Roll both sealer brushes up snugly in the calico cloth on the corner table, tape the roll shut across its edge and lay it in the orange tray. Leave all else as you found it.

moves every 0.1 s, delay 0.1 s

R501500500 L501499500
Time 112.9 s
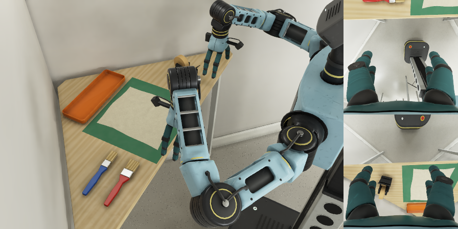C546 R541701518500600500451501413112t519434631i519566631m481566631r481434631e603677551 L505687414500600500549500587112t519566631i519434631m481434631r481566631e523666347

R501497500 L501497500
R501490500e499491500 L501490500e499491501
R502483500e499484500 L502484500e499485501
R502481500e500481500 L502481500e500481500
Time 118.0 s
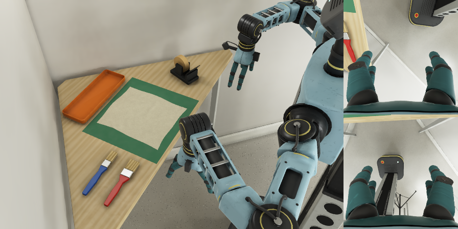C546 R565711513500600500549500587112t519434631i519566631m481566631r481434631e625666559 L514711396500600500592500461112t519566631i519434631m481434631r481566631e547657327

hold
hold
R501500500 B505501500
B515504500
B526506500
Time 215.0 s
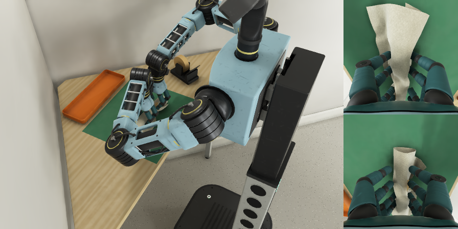C546 R480745512492600504586509451033t519475631i519524630m481524631r481476630e535668563 L470750491499600501413499549030t519522629i519476631m481477631r481522630e463700415

R494496508503500505500t500499500
R492498508503500504500
R492498508
R495491505500500499500
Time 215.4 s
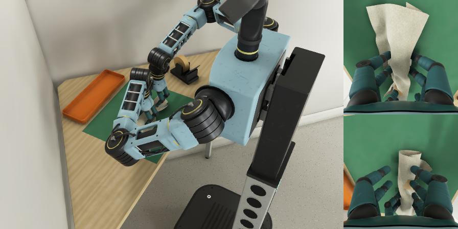C546 R478744515486599508586516451039t519472631i519527631m481528631r481473631e536666564 L470750491499600501413499549030t519522629i519476631m481477631r481522630e463700415

R500482503497500496500
R511475501496500494500
R522471501497500494500e513483510
R532470502498500495500
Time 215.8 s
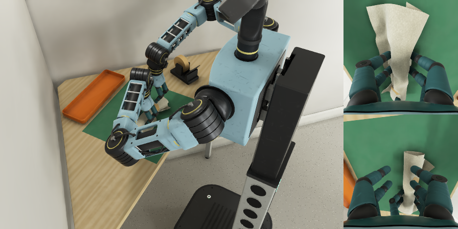C546 R478739517489599506586512451040t519472631i519528631m481529631r481472631e538664565 L470750491499600501413499549030t519522629i519476631m481477631r481522630e463700415

R537470503498500495500
R539471503497500495500
R540471503497500495500
R540471502498500495500
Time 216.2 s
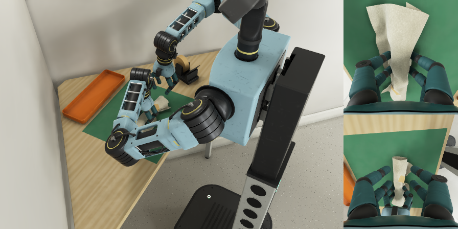C546 R490728518494600503587507451040t519472631i519528631m481529631r481472631e546659570 L470750491499600501413499549030t519522629i519476631m481477631r481522630e463700415

R539473502498500495500
R527481501
hold
R504498500
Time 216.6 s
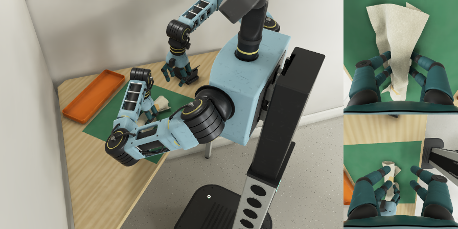C546 R504719519498600500587502450040t519472631i519528631m481529631r481472631e556655574 L470750491499600501413499549030t519522629i519476631m481477631r481522630e463700415

hold
hold
L498499499
L498492499
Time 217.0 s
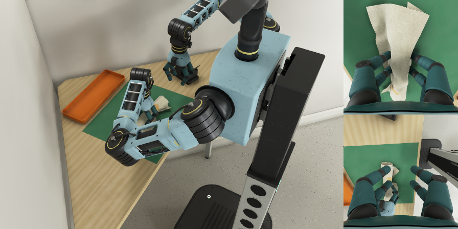C546 R505718519499600500587501450040t519472631i519528631m481529631r481472631e557655574 L470750491499600501413499549030t519522629i519476631m481477631r481522630e463700415

L497485500
L495481502t499492499i500514496
L491476505m500513496r500487496
L485475509i500514496
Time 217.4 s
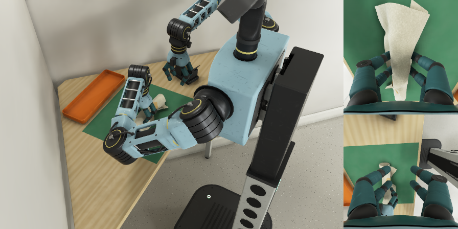C546 R504718519500600500587500450040t519472631i519528631m481529631r481472631e557655574 L468745492500600500413500549029t519523630i519478630m481479630r481521631e461698416

L479475512t500491498r500486496
L474478514i500514496m500514496
R500500499 L471481516
L467485518t500490497r500486495
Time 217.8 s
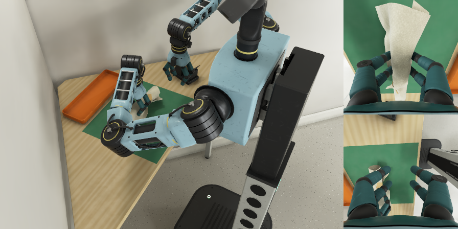C546 R504718519500600500587500450040t519472631i519528631m481529631r481472631e557655574 L462738495500600500413501549028t519523631i519478630m481479630r481521631e460694420

L464490520
L461495522
L460498523
L462499521
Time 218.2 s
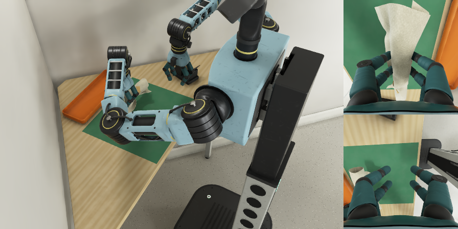C546 R504718519500600500587500450040t519472631i519528631m481529631r481472631e557655574 L449734503501600499413501549028t519522630i519478631m481479630r481521631e459688428

L474499514
L487499506
hold
hold
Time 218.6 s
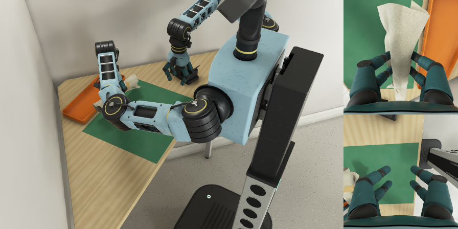C546 R504718519500600500587500450040t519472631i519528631m481529631r481472631e557655574 L439734509501600499413501549028t519522630i519478631m481479630r481521631e461683436

hold
hold
hold
L500500499
hold
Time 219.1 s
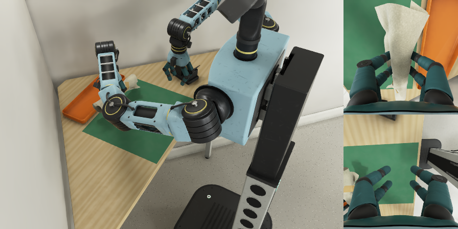C546 R504718519500600500587500450040t519472631i519528631m481529631r481472631e557655574 L438734509500600500413500549028t519522630i519478631m481479630r481521631e461684435

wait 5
B501500500
B503500500
B505500500
B506500500
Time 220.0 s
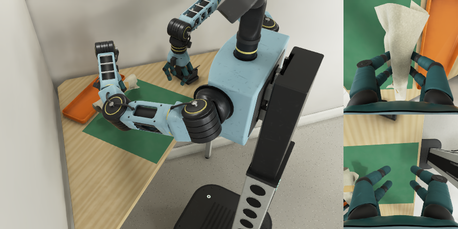C546 R504718519499600500587500450040t519472631i519528631m481529631r481472631e556655574 L438734509500600500413500549028t519522630i519478631m481479630r481521631e460684436

B508500500
B509500500
B509500500
B510500500
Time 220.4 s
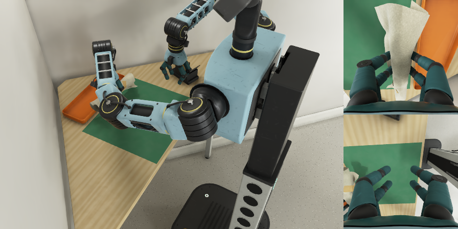C546 R501718521500600500587500450040t519472631i519528631m481529631r481472631e554655576 L435734511500600500413500549028t519522630i519478631m481479630r481521631e457684437

B510500500
B510500500
B510500500
B510500500
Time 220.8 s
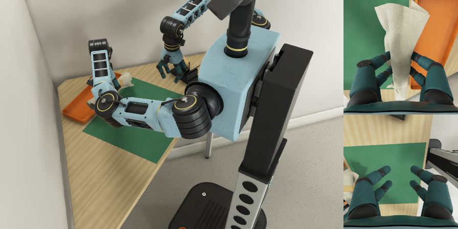C546 R497718523500600500587500450040t519472631i519528631m481529631r481472631e550655578 L431734513500600500413500549028t519522630i519478631m481479630r481521631e454684439

B510500500
B509500499
B507500499
B505500500
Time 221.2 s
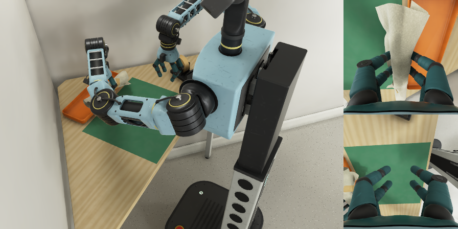C546 R494718525500600500587500450040t519472631i519528631m481529631r481472631e547655580 L428734515500600500413500549028t519522630i519478631m481479630r481521631e450684441

B504500500
B503500500
hold
B502500500
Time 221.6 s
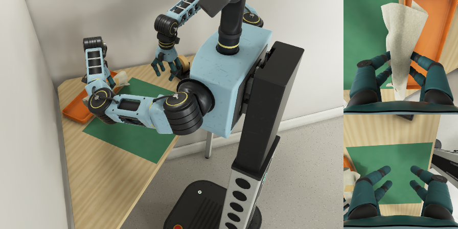C546 R493718526500600500587500450040t519472631i519528631m481529631r481472631e545655581 L426734516500600500413500550028t519522630i519478631m481479631r481521631e448684442

B503500500
B506500500
B508500500
B509500500
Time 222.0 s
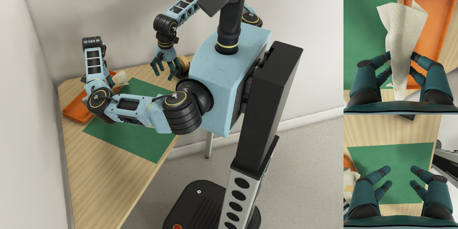C546 R491718526499600500587500450040t519472631i519528631m481529631r481472631e544655582 L425734516500600500413500550028t519522630i519478631m481479631r481521631e447684443

B509500500
B509500500
B508500500
B506500500
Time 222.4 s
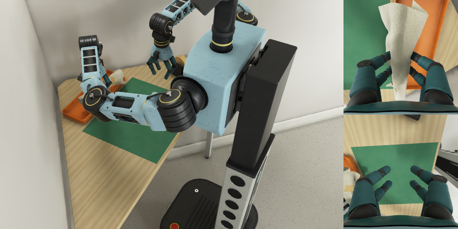C546 R488718529500600500587500450040t519472631i519528631m481529631r481472631e540655584 L422734519500600500413500550028t519522630i519478631m481479631r481521631e444684445

hold
hold
hold
hold
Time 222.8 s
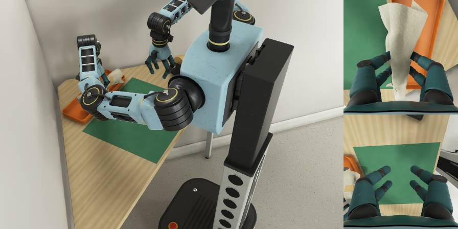C546 R486718529500600500587500450040t519472631i519528631m481529631r481472631e539655584 L420734519500600500413500550028t519522630i519478631m481479631r481521631e442684446

hold
hold
hold
hold
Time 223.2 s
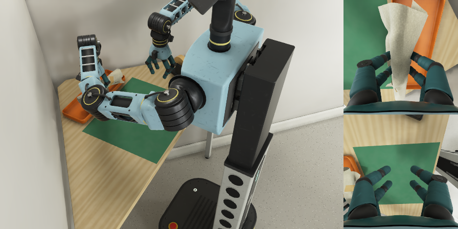C546 R486718529500600500587500450040t519472631i519528631m481529631r481472631e539655584 L420734519500600500413500550028t519522630i519478631m481479631r481521631e443684446

L487499503500499500500
L473499508500498500500
L464501512500497500500
L465504512501497501500
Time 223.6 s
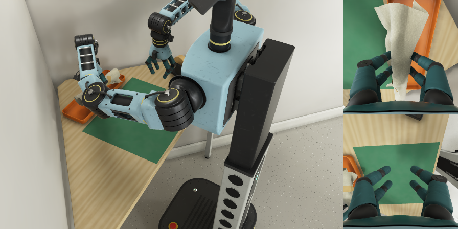C546 R487718529500600500587500450040t519472631i519528631m481529631r481472631e539655584 L415734521501600500412501548028t519522630i519478631m481479631r481521631e445679452

L475511508
L487517503
L497520499
L503520496
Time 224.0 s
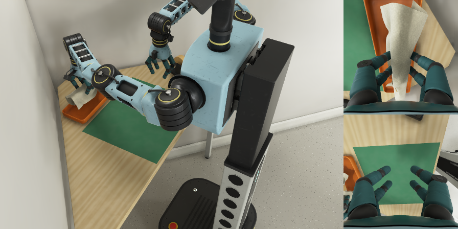C546 R486718529500600500587500450040t519472631i519528631m481529631r481472631e539655584 L406738524501600500411501546028t519522630i519478631m481479631r481521631e451675462

L507518495500500501500
L509516494
L509514494
L506512495
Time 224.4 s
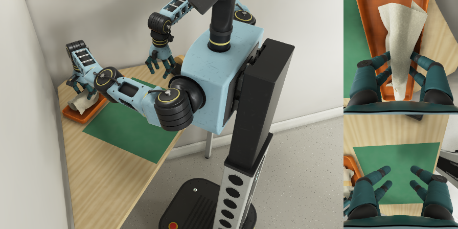C546 R486718529500600500587500450040t519472631i519528631m481529631r481472631e539655584 L408746523500600500411500546028t519522630i519478631m481479631r481521631e450680459

L504507497
Lt500491498
Lt500496499i500508497m500507497r500493497
L501501497t500506501i500496500m500495500r500505500
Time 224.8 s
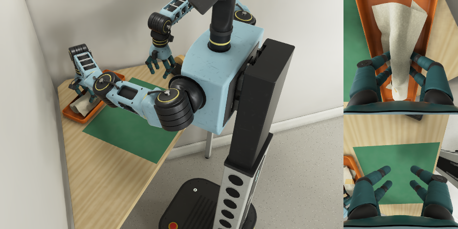C546 R487718529500600500587500450040t519472631i519528631m481529631r481472631e539655584 L409748523500600500411500546028t519522630i519478631m481479631r481521631e450681459

Lt500513501i500487501m500486501r500514501
Lt500514501i500485501m500484501r500515501
Lt500513500r500515500
Lt500506500i500494500m500494500r500508500
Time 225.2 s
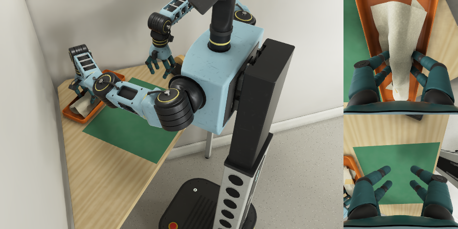C546 R486718529500600500587500450040t519472631i519528631m481529631r481472631e539655584 L409748522500600500411500546051t519534631i519467631m481467632r481533631e450681458

Lt500501500i500499500r500502500
Lt500498500r500499500
hold
hold
hold
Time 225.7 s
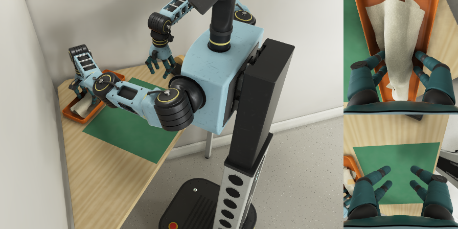C546 R487718529500600500587500450040t519472631i519528631m481529631r481472631e539655584 L409748523500600500411500546056t519536631i519464631m481464631r481537631e450681458

hold
hold
L502499498
L502499497
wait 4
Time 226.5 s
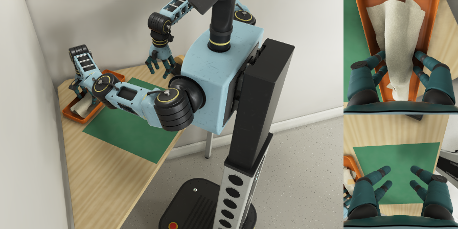C546 R487718529500600500587500450040t519472631i519528631m481529631r481472631e539655584 L409748522500600500411500546056t519536631i519464631m481464631r481537631e449682458

L501486498
L502474498t500501500i500499500r500501500
L503465495
L506464489t500506500i500494500m500494500r500506500
L513464476t500510500i500489500m500489500r500510500
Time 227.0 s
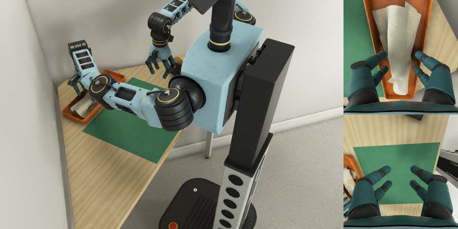C546 R487718529500600500587500450040t519472631i519528631m481529631r481472631e539655584 L409741522500600500411500546057t519537631i519464631m481464631r481537631e447680455

L520464463500501499500t500505500i500494500m500494500r500505500
L526466452500502499500t500513500i500486500m500486500r500514500e480512445
L528467448499503499500t500506500i500493500m500494500r500506500e485509446
L528468447t500516500i500483500m500483500r500517500e486497447
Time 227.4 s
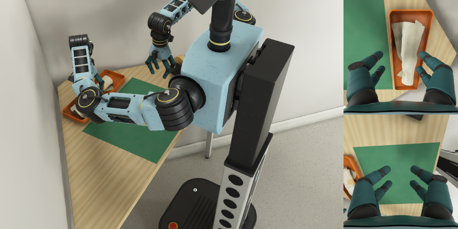C546 R486718529500600500587500450040t519472631i519528631m481529631r481472631e539655584 L415729512499600501412499547075t519546631i519455632m481455632r481545631e439682438

L527470451499502499500t500516499i500483499m500483499r500517499e486483451
L520480465i500486499m500486499e490482466
L511490482
L504497494r500502500
